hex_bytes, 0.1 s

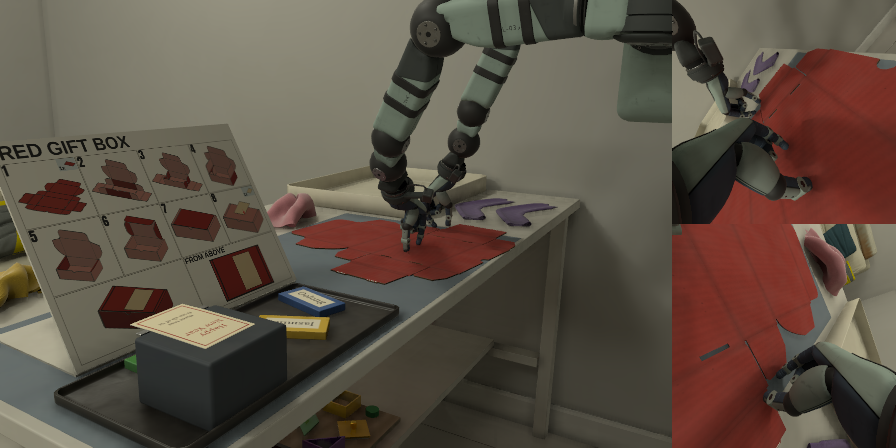R 246 326 1390, 29 96 3, -82 23 52, 12, tips 12 22 105, 13 56 106, 5 37 63, -8 33 56. L 161 328 1215, 0 100 1, -54 0 -84, 30, tips 14 -8 104, 13 -65 105, 5 -37 62, -9 -33 55. Base. Camera 1123, 0 23 97, 100 -1 0

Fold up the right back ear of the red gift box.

80D80D7FE800800800D8E800800800800800800800800800800800800800800800800800800A77800800800800800800800800800800800800800800800
